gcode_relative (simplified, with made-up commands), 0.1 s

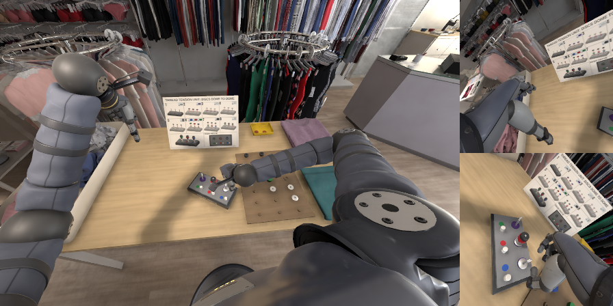R 444 -197 94, 2 0 -100, 100 -5 2, 20, tips 17 22 107, 17 71 108, 6 43 74, -10 40 66, -22 39 59. L 609 47 377, 0 0 -100, -100 0 0, 96, tips 15 12 123, 21 -106 124, 4 -106 125, -13 -107 122, -28 -104 102. Base. Camera 120 -37 685, 59 -32 -74, -47 -88 0

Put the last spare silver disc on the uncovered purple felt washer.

T1 G91 G1 X-5.3 Y-13.9 Z1.3 A-0.1 B-0.1 C0.9 S20.0
